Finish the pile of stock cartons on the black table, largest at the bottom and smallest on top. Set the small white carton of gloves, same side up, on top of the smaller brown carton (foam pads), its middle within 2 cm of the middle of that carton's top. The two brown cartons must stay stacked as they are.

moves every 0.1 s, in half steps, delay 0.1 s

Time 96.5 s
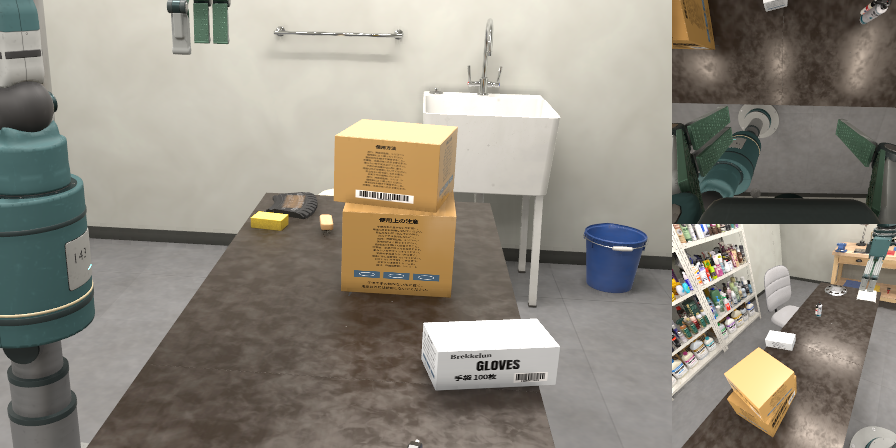C518 R439533573500600500490500401164e318429676

hold
R510506500
R524516500500498500500
R542528499
R557538501500496500500
R573548502
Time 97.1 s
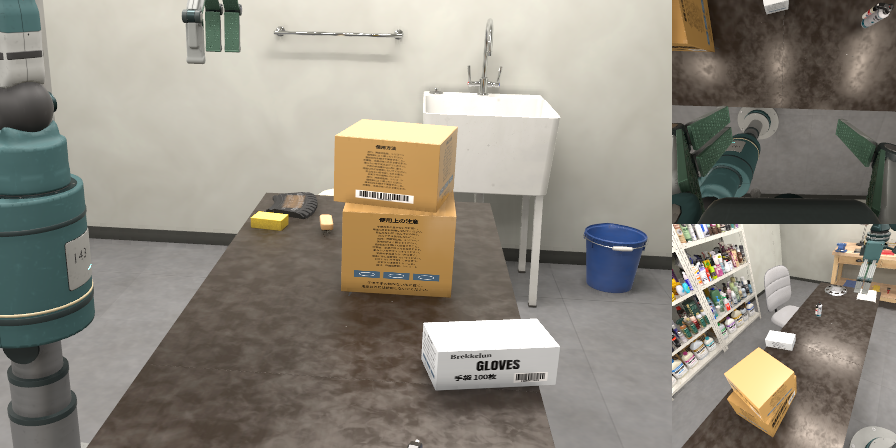C518 R446538573500600500491500400164e322429672

R583554501500496500500
R589558500500496498500
R587562498502496498500
R587562500502496498500
R591560501501496496500
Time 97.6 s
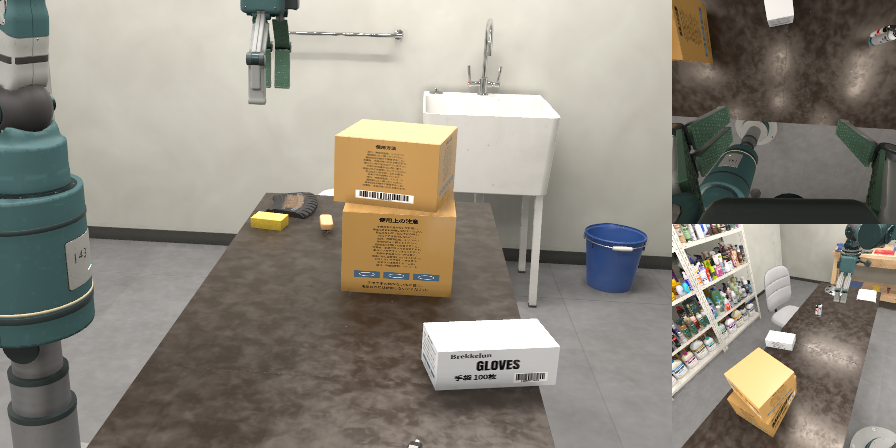C518 R470554574498600500495500400164e341430659

R590558504499496496500
R585560500499496496500
R587560500499496496500
R587558498502496498500
R587558498502494498500
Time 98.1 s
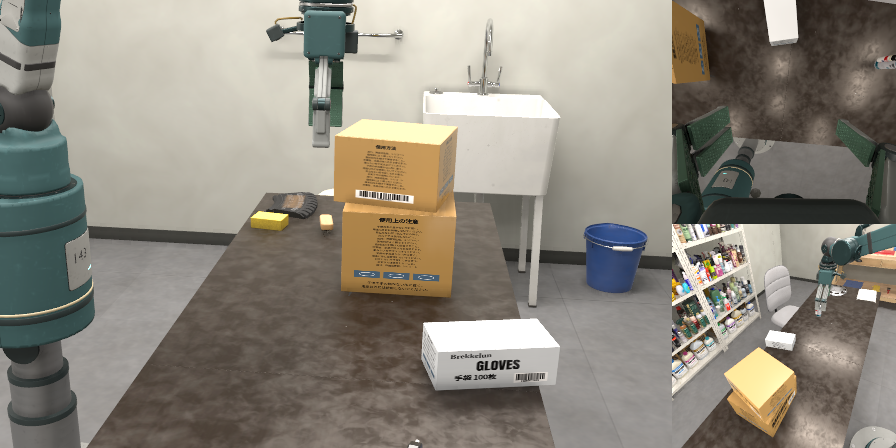C518 R494571575499600500498500400164e363436649

R583560499
R582562503499496496500
R584564503499496496500
R584566503499496496500
R585568502500496498500
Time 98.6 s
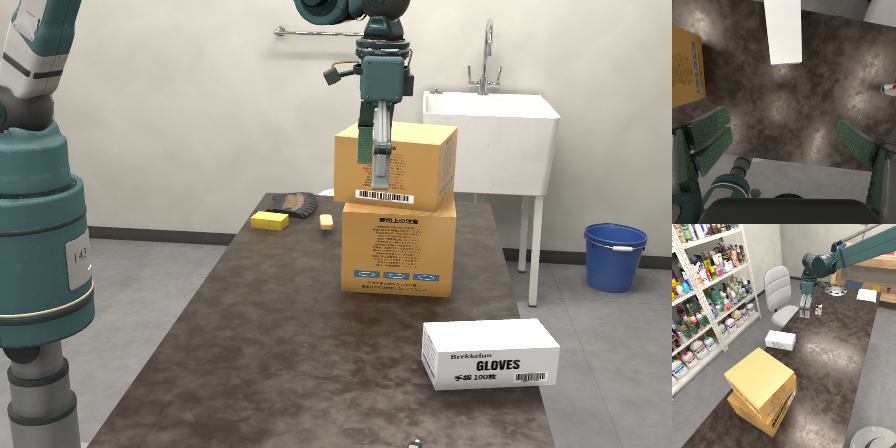C518 R520590576499600501503501400164e390449639

R585572500500496498500
R581572499499496496500
R577572502499496496500
R575572500499496496500
R575576498500496498500
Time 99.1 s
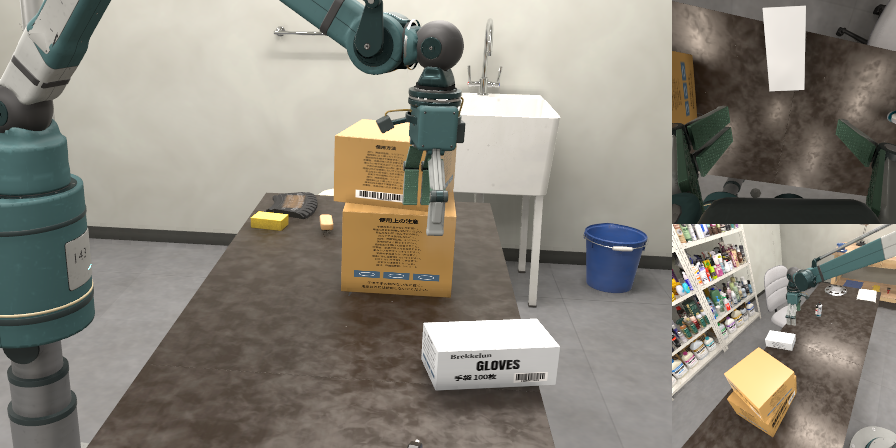C518 R540609576499600500506500400164e409461634

R573576500500496498500
R571578501499496496500
R565578502499496496500
R561582500499494496500
R557588501
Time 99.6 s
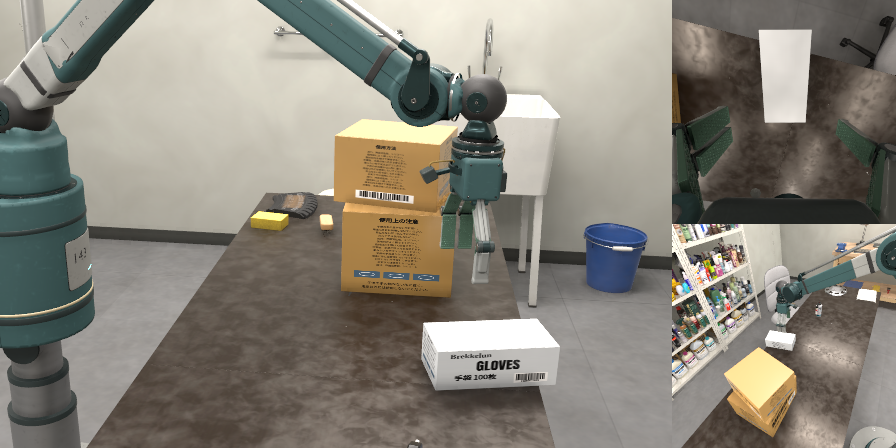C518 R560631577499600500510500401164e428480629

R547582500500498498500
R535570502500498498500
R518554501
R506542501
R500524500
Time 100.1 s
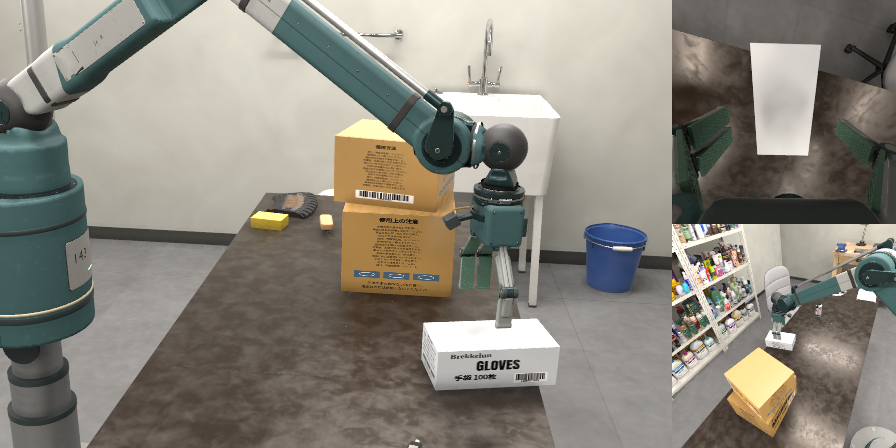C518 R569652577499600500513500401164e441498626

R500508500
hold
hold
R500504500
R504522501502498500500
R508542501
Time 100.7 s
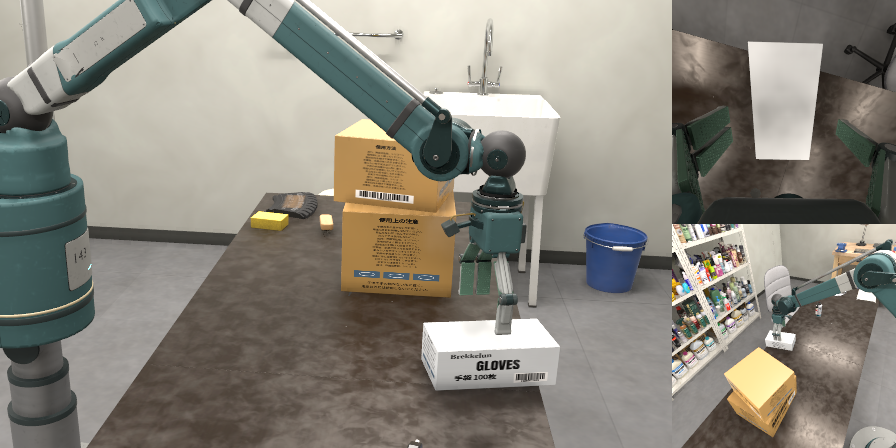C518 R569653577500600500512500401164e441499626

R506560501
R502564502
R502560500
R502548500
R500536500
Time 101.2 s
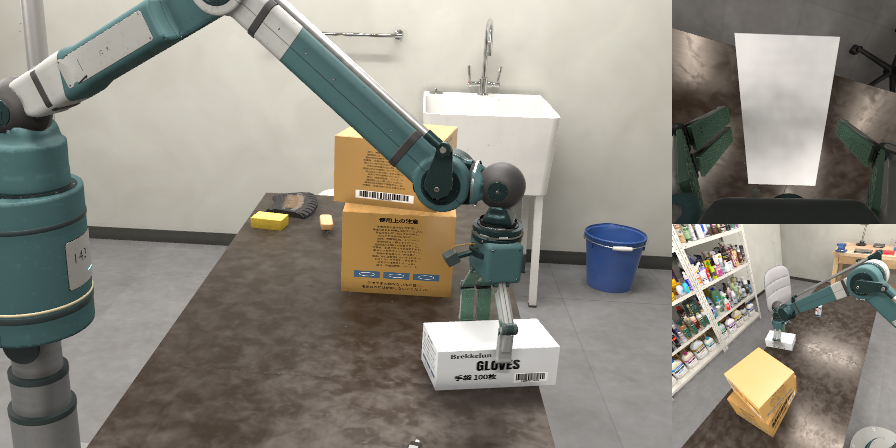C518 R571668577500600501513501401164e447508624

R500526500
R500514500
hold
hold
hold
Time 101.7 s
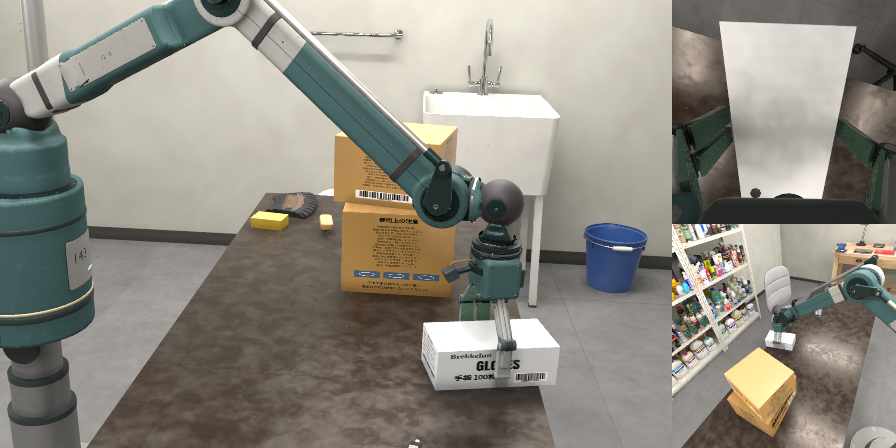C518 R571674577500600501513501401164e448512624

R500500500500500500460
R500500500500500500460
R500500500500500500460
hold
R500500500500500500460
R500500500500500500460
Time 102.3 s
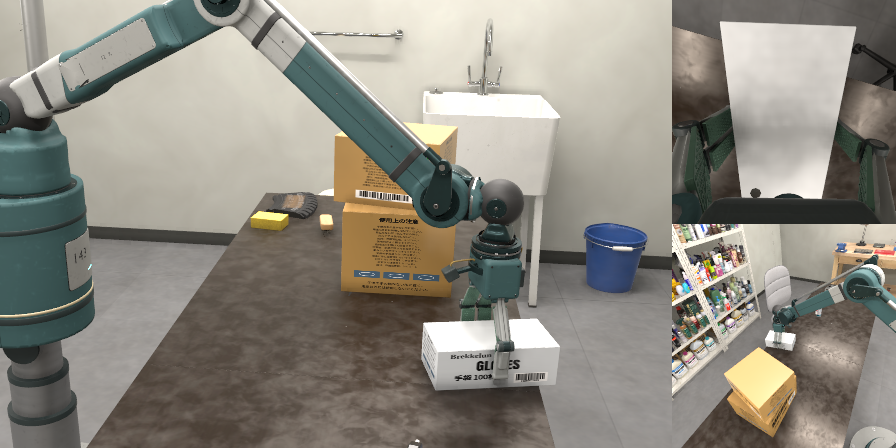C518 R571674577500600501513501401136e448512624

R500500500500500500460
R500500500500500500460
R500500500500500500460
R500500500500500500490
R500498500500500500490
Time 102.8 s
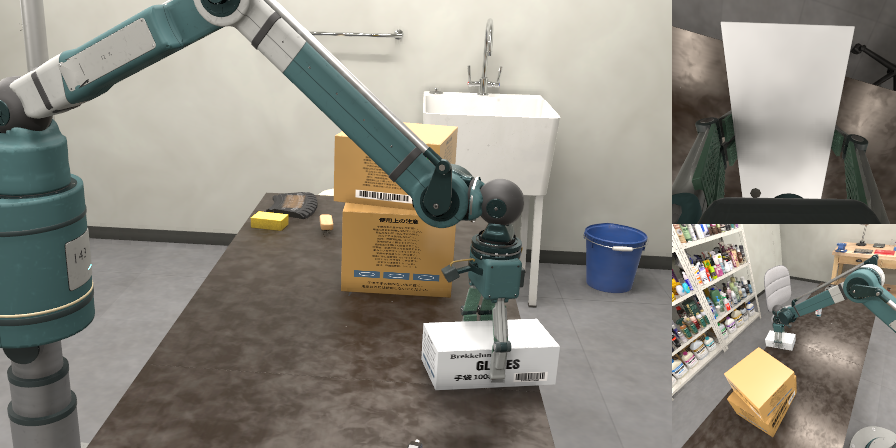C518 R571674577500600501513501401118e448512624

R500484502500500500490
R498466502
R497440507
R498420511
R497406517500502500500
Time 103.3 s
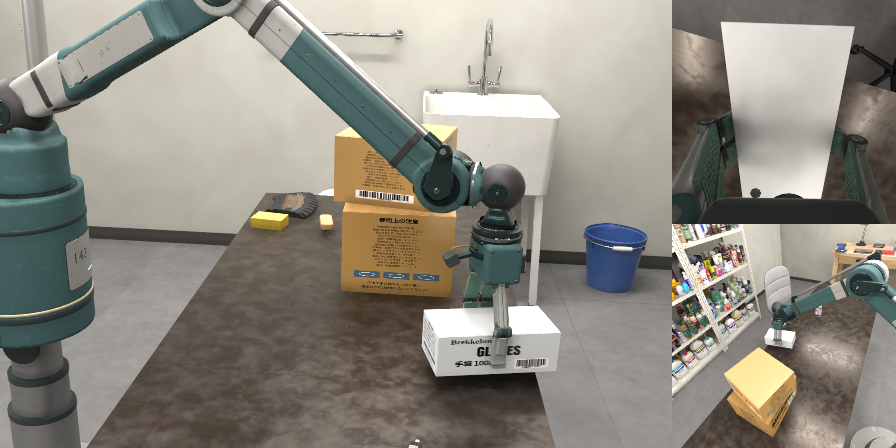C518 R570663579500600501513501401117e445505626

R495400521500504500500
R492396526500506500500
R489394530500508498500
R486398537500508500500
R486400541500508500500
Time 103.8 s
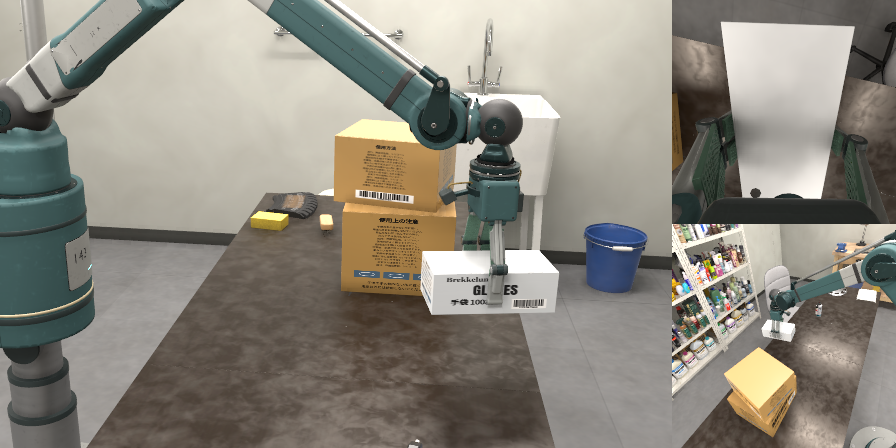C518 R568637585500600501508501400117e437490631

R487402545500508500500
R486402549500508500500
R486408553502506500500
R483412557502506502500
R480416564500508500500
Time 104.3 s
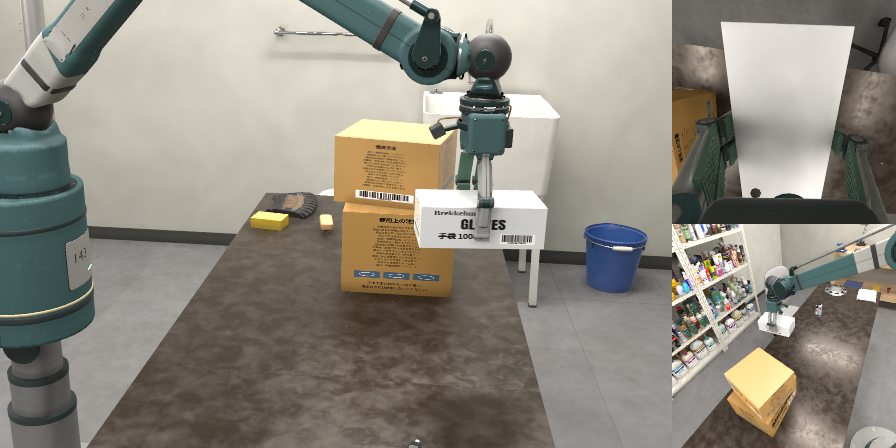C518 R564611599501600501500501400117e425473640

R479418570500508500500
R481420572502508500500
R483424572502508502500
R480428576502508502500
R477434581500508500500
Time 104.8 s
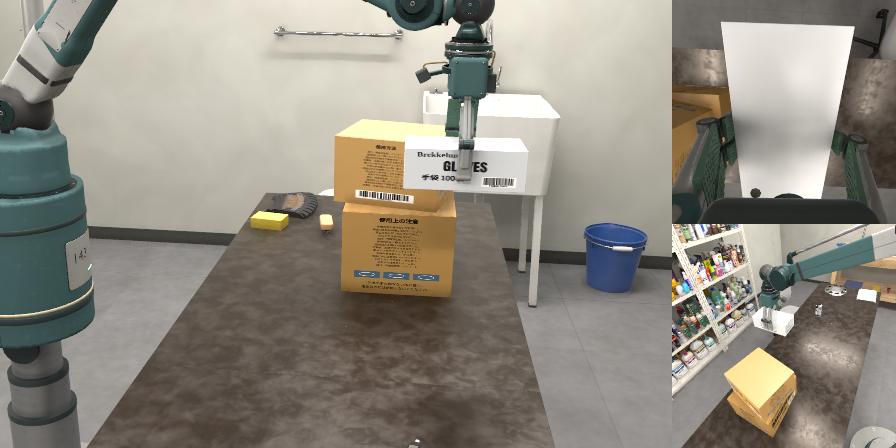C518 R558587621500600500491500400117e410458652

R475442585500508500500
R478448589502506500500
R479454593502506502500
R477456597502508502500
R478462599502508500500
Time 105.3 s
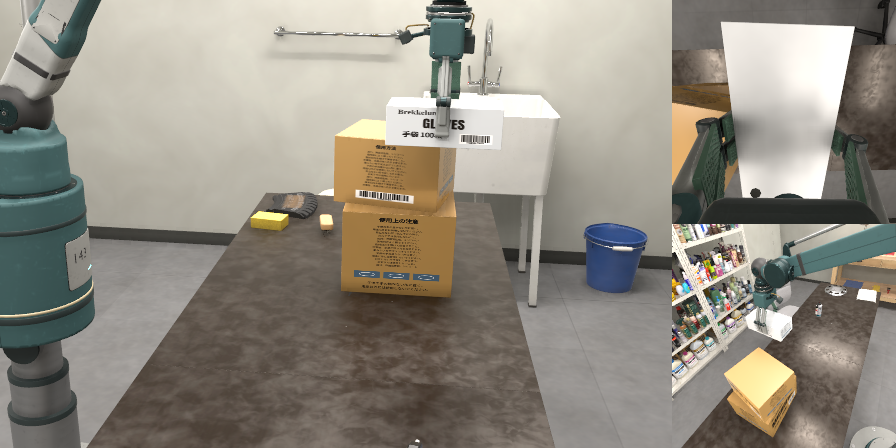C518 R552575643501600500484500401117e400451661

R476466599502508500500
R472476602502508502500
R468484604502508502500
R466492605502506502500
R466498605502506502500
